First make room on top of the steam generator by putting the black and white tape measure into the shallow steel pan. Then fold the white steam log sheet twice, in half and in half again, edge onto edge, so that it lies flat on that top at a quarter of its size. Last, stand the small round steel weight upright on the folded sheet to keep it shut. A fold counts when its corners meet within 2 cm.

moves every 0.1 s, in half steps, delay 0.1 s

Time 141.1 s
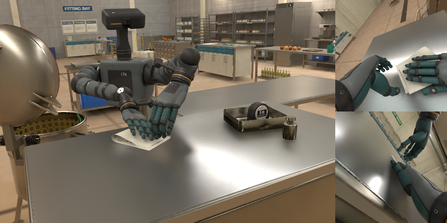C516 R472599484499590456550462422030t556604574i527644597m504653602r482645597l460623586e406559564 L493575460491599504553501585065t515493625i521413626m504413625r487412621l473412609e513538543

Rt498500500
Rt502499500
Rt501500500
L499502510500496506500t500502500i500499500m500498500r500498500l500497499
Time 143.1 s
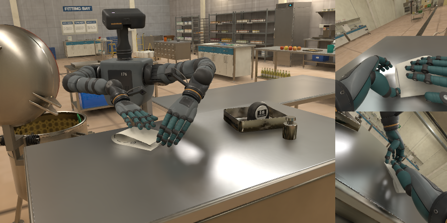C516 R470589490521592466547460421030t555604574i527644597m504653602r482645597l460623586e390557565 L494582461456589495524517596068t516496624i521412626m504411625r487411621l473409609e532545553

R446486554501496496500
R446494554501496496500 Lt499500501
R444502553501496498500
R445508549 L496508505
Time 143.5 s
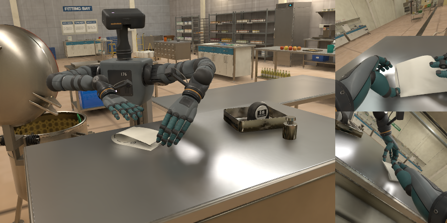C516 R458587501526591467548458423030t555604574i527644597m504653602r482645597l460623586e373557570 L494582462456589495524517596067t515494624i521412626m504411625r487411621l473409609e532545553

R447514543502498501500
R456522536 Lt499501500
R470530526502498501500
R480532516
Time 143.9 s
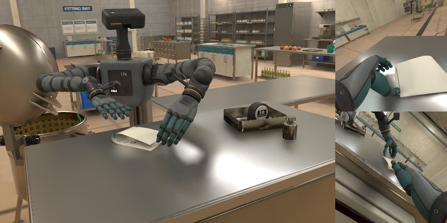C516 R448590509526591468549459423030t555604574i527644597m504653602r482645597l460623586e363560576 L494582462456589495524517596067t515494625i521412626m504411625r487411621l473409609e532545553

R485530512
R490524509 Lt499502500
hold
hold
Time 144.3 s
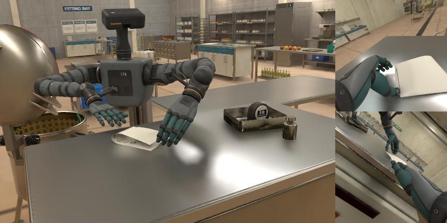C516 R446596511526591468550459424030t555604574i527644597m504653602r482645597l460623586e361563577 L494582462456589495524517596067t515495625i521412626m504411625r487411621l473409609e532545553

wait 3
R499498502
hold
Lt499502499
hold
hold
R508504503499506502500 L499496504499502497500
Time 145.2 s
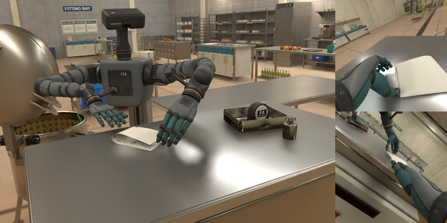C516 R446596511526591468550459423030t555604574i527644597m504653602r482645597l460623586e361563577 L494582462456589495524517596068t515495624i521412626m504411625r487411621l473409609e532545553

R515508501499514504500 L499484504496504494500
R518510502499518504500 L496482505487510489500t499501501
R518508502497518503500 L496488511480518483500t500499501
R516510501497516503500 L494492513479520480500
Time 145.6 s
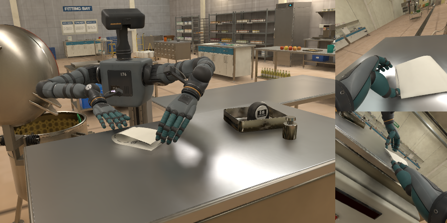C516 R449598510520592466543460419030t555604574i527644597m504653602r482645597l460623586e367566574 L494580461461592492531521593070t514497624i521412626m504411625r487411621l473409609e533544553

R515508501497514501500 L492494512479520480500e500492500
R508506503497510501500e520514492 L490494509479520480500t501499500e498490499
R501502503e510510497 L492496510479520480500e500496500
R499498504500500500500e503502499 L492498512481520481500
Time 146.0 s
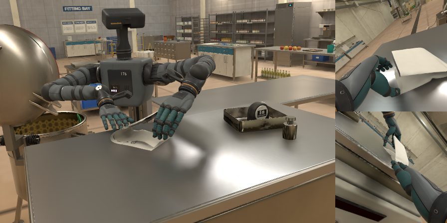C516 R451600510516591462536459416030t555604574i527644597m504653602r482645597l460623586e371568572 L493579462474595482548529583068t515495625i521412626m504411625r487411621l473409609e534542555

Re503500499 L494498511481520481500
L495502509486514487500
L496510507492508491500
L498514506
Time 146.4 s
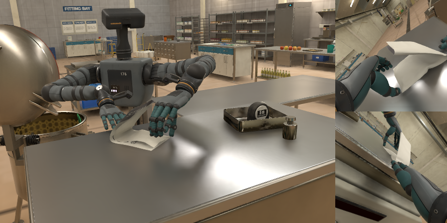C516 R451599510516591462536459416030t555604574i527644597m504653602r482645597l460623586e371568572 L492580463482595473562532572068t515495625i521412626m504411625r487411621l473409609e535543556

L498514506
L498514506
L499514504
Lt501502500
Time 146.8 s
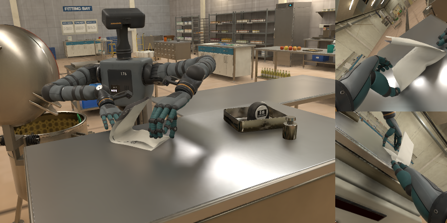C516 R451599510516591462536459416030t555604574i527644597m504653602r482645597l460623586e371568572 L492580464483595473562531571067t514494624i521412626m504411625r487411621l473409609e535543556

hold
Lt501502500
hold
hold
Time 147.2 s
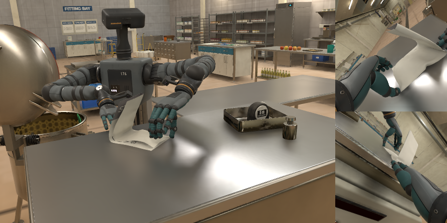C516 R451599510516591463536459416030t555604574i527644597m504653602r482645597l460623586e371568572 L492580463484595473563531572067t514494624i521412626m504411625r487411621l473409609e535543555

hold
Lt502502500
hold
hold
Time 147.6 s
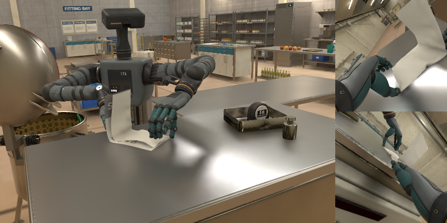C516 R451599510516591462536459416030t555604574i527644597m504653602r482645597l460623586e371568572 L492580463484595473563531572067t515494624i521412626m504411625r487411621l473409609e535543555

hold
Lt502503500
hold
hold
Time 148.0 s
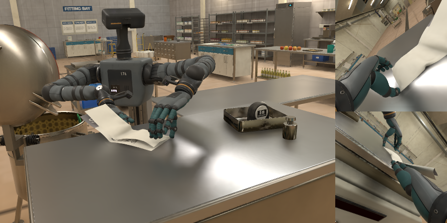C516 R451599510516591462536459416030t555604574i527644597m504653602r482645597l460623586e371568572 L492580463484595473563531572067t515495624i521412626m504411625r487411621l473409609e535543555

hold
R499500502 Lt502503501
hold
hold
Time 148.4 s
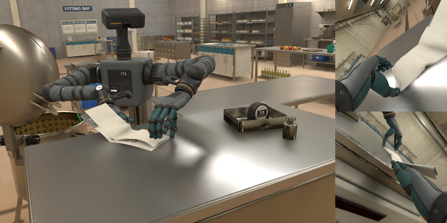C516 R451599510516591462536459416030t555604574i527644597m504653602r482645597l460623586e371568572 L492580463484595473563531572068t515495624i521412626m504411625r487411621l473409609e535543555

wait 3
Lt502503499
Lt502504499m500502500r500502500l500501500
L498500506t501498500i500503500m500505500r500505500l500505500
L493480508501500503500t500495500r500505500l499504500
L470472519507496504500m500505500r500505500l499501499
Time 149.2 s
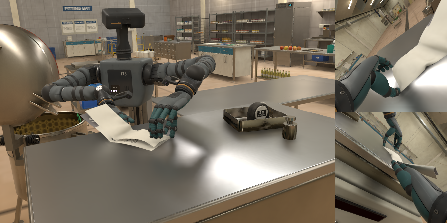C516 R452600509516591463536459416030t555604574i527644597m504653602r482645597l460623586e371568572 L492580463484595474563530572065t516494624i521414626m504414625r487414621l474415610e535542556

L443478538516492503500t499496500i500503500l499498499e485464499
L427488547522488503500t500497500l499497498e478458497
L420492549526488505500t500499500i500498500r500502500l499492498e471460492
L423498548525488506500t500493500i500501500m500502500r500500501e467462491
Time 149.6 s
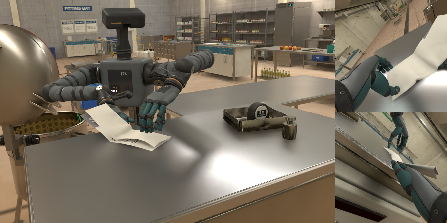C516 R451599510516591462536459416030t555604574i527644597m504653602r482645597l460623586e371568572 L480576471482597486557522579056t515489624i521417626m504418625r487418621l473418611e531534556

R499500502 L428500545523488506500t500499500i500499500m500501500l499497498e466468488
L444512536516492503500t500493500i500504500m500502500r500499500l500503500e472482488
L462526525508496501500t500503500i500502500m500499500l499502500
L480528516l500502500
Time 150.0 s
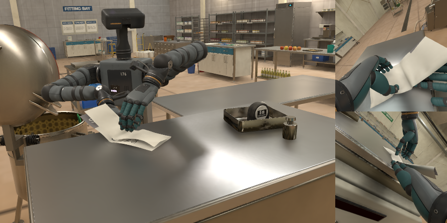C516 R451599510516591463536459416030t555604574i527644597m504653602r482645597l460623586e371568572 L466578479480598499551512585050t515484624i521417626m504420625r487418622l473414609e526529555

L490524511502500501500
L496520507
L499516504
L499514504
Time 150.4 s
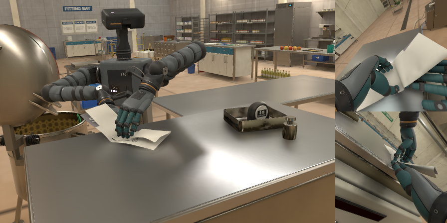C516 R452599510516591462536459416030t555604574i527644597m504653602r482645597l460623586e371568572 L464583480479598500550511586055t515488624i521418626m504418625r487417622l472416609e526529554

hold
L499514504
hold
hold
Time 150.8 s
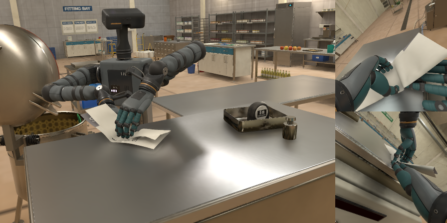C516 R451599510516591462536459416030t555604574i527644597m504653602r482645597l460623586e371568572 L464583480479598500550511586055t515488624i521418626m504418625r487417622l472416609e525529554

hold
L501494504
L503474503
L513458492497502501500
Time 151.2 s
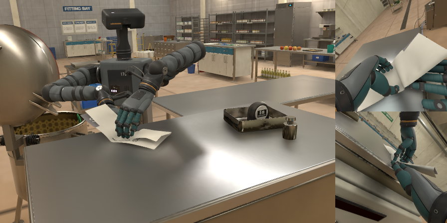C516 R451600509516591463536459416030t555604574i527644597m504653602r482645597l460623586e371569572 L464581480480598501551510586055t515488624i521418626m504418625r487417622l472416609e525529554

L532460481500504500500
L553478469503504497500
L567492457506506496500
L571498452506506496500
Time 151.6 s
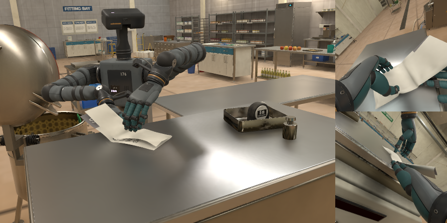C516 R452599510516591462536459416030t555604574i527644597m504653602r482645597l460623586e371568572 L475575473481598504554507584055t515488624i521418626m504418625r487417622l472416609e525532552

L566500455506506496500
L551510467503506497500
L534522480501504496500
L518528491
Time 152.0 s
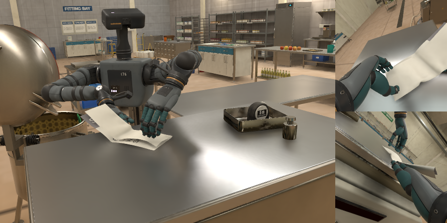C516 R451599510516591463536459416030t555604574i527644597m504653602r482645597l460623586e371568572 L487578464484598508557503582055t515488624i521418626m504418625r487417622l472416609e517538545

L506530502
L500528506
L498522506
L498512506
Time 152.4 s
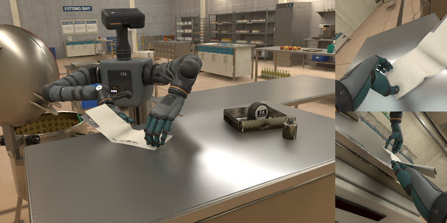C516 R451599510516591462536459416030t555604574i527644597m504653602r482645597l460623586e371568572 L488583464484598507557503582055t515489624i521418626m504419625r487417622l472416609e518540544

hold
hold
L498512506502500501500
hold
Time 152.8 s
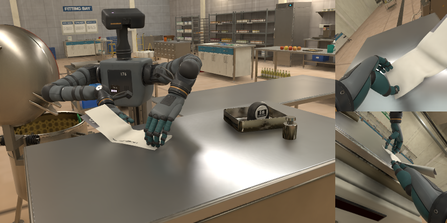C516 R451599510516591463536459416030t555604574i527644597m504653602r482645597l460623586e371568572 L488583464484598507557503582055t515489624i521418626m504419625r487417622l472416609e518540544

hold
R491484497499494496500 Lm500499501
R480466489498488493500 Lt501499500
R472456484496486492500
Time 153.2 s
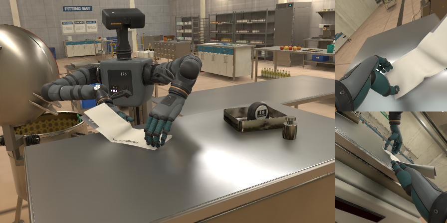C516 R450596508520591463539458418030t555604574i527644597m504653602r482645597l460623586e368567573 L488583464484598507557503582055t515489624i521418626m504419625r487417622l472416609e518541544

R473452480494486492500
R472450476494486492500
R475448475494484494500
R490444473493486496500
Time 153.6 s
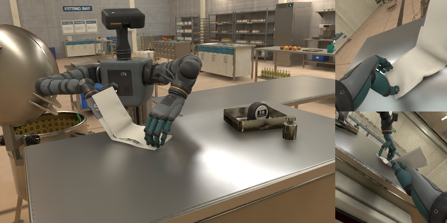C516 R445585503529588462546452425030t555604574i527644597m504653602r482645597l460623586e363560576 L488583464484598507557503582055t515489624i521418626m504419625r487417622l472416609e518541544

R507444473494490498500 Lm499498501
R525454475498492499500
R536466474 Lt501498500
R545484473
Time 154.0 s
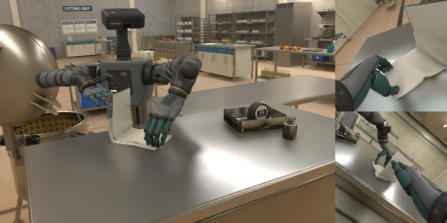C516 R449575496532587462550451429030t555604574i527644597m504653602r482645597l460623586e369552572 L488583464484598507557503582055t515489624i521418626m504419625r487417622l472416609e518541544

R547498474
R543508479
R538512481 Lm500497501
R535514484500500500500 Lt501498501
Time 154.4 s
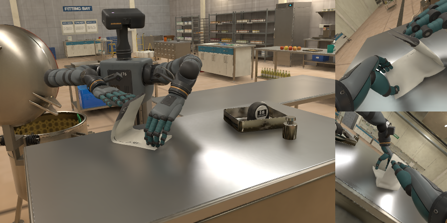C516 R459576491532587463550451428030t555604574i527644597m504653602r482645597l460623586e380553568 L488583464484598507557504582055t515489624i521418626m504419625r487417622l472416609e518541544

R532516486
R528516486500500500500
R523514489
R512506496500500500500
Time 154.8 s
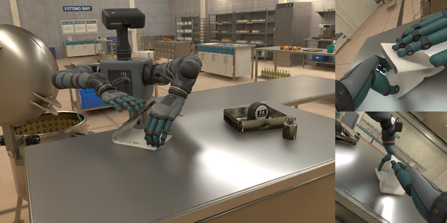C516 R466580487532587463550452428030t555604574i527644597m504653602r482645597l460623586e388554566 L488583464484598507557503582055t515488625i521418626m504418625r487417622l472416609e518540544

L498512506
hold
hold
R499500504 Lt501499499
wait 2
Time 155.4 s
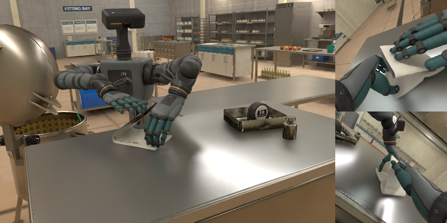C516 R467580487532587463550452428030t555604574i527644597m504653602r482645597l460623586e388554565 L488583464484598507557503582055t515488624i521418626m504418625r487417622l472416609e518541544

hold
R502502507
R508504509501500503500 Lm500497502
R509504510
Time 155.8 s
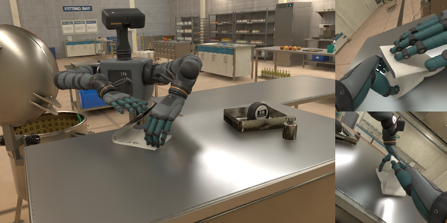C516 R467580487532588463550452428030t555604574i527644597m504653602r482645597l460623586e389554565 L488584464484598507557504582055t515488624i521418626m504418625r487417622l472416609e518541544

R508502507 Lt500498501
R503502505
R499500504502500501500 Lm500496501
hold
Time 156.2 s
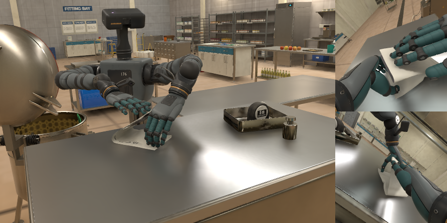C516 R469581488531588464551453428030t555604574i527644597m504653602r482645597l460623586e390554565 L488583464483598507557504582054t516488625i521418626m504419626r487417622l472416609e518541544

hold
R499500504
L499508504t499499500
L503496503502498501500
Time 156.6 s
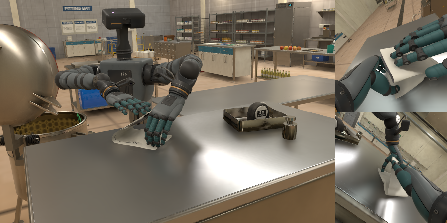C516 R469581488531588465551453428030t555604574i527644597m504653602r482645597l460623586e390554565 L488583464484598507557503582054t516488625i521418626m504418625r487417622l472416609e518541544

L513484500500492506500
L525474494499484515500t500501499
R502502507 L534472493500478519500m500502499
R511514504502502501500 L535474495499476521500t500501500m500503499
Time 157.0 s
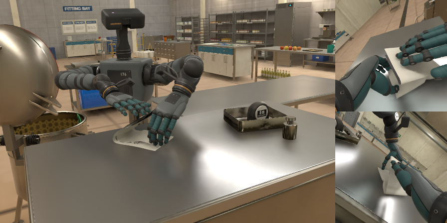C516 R469581487531588465551454427030t555604574i527644597m504653602r482645597l460623586e390554565 L492580461476597506549507587055t515487624i521418626m504415626r487417622l472416609e519541545

R519528500503506503500 L534474494500476519500
R520534498503506503500 L529478495501480517500
R516536497503504503500 L520486498500486513500
R513534500506504502500
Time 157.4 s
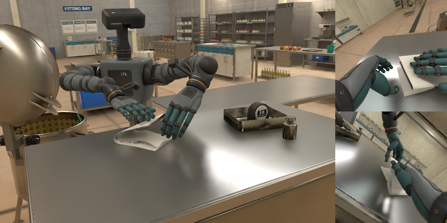C516 R473588486527590466549457424030t555604574i527644597m504653602r482645597l460623586e396556564 L500575458461592501532513594055t515488625i521418626m504418625r487417622l472416609e521542545

R509532503
R507530504503502503500 L497498509
R503524505
R503520505502502501500
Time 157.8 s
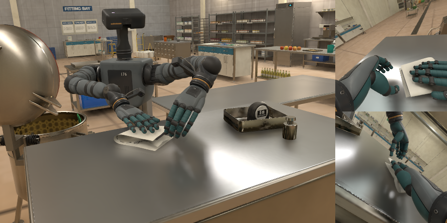C516 R475595486525592469549460422030t555604574i527644597m504653602r482645597l460623586e400559564 L500574458461592501532513594055t515488625i521418626m504418625r487417622l472416609e521542546

R501518504
R500516506 L496500507
R500512506
hold
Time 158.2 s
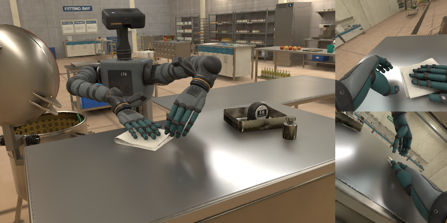C516 R476599485525592469548461422030t555604574i527644597m504653602r482645597l460623586e401561564 L500574458461592501532513594055t515488625i521418626m504418625r487417622l472416609e521542545

hold
hold
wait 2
R495498509
hold
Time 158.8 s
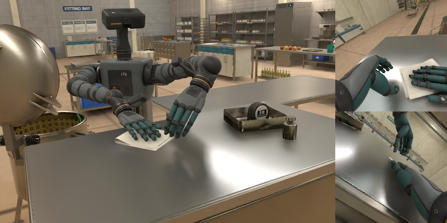C516 R476599486525592469548461422030t555604574i527644597m504653602r482645597l460623586e401561564 L500575458461592501532513594055t515488625i521418626m504418625r487417622l472416609e521542545

R497498508
hold
hold
R497500508501502504500
R496504507500502506500
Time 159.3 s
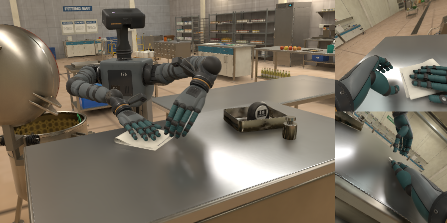C516 R476599486524592469548461421030t555604574i527644597m504653602r482645597l460623586e401561564 L500575458461592501532513594055t515488625i521418626m504418625r487417622l472416609e521542545

R496506507499500508500
R496504507501500509500
R496502507
R496502505
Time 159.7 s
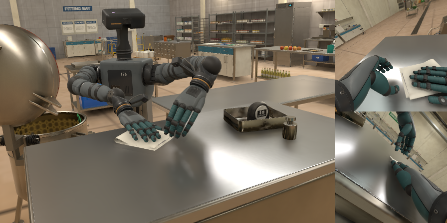C516 R475600486519593469550464421030t555604574i527644596m504654601r482645597l460623586e402560564 L500574458461592501532513594055t515488625i521418626m504418625r487417622l472416609e521542545

R497502503500502500500m501499501
R499502502500504500500i500499501m501499502
R499502502502504501500
R499502502502506501500i499498501m500498502
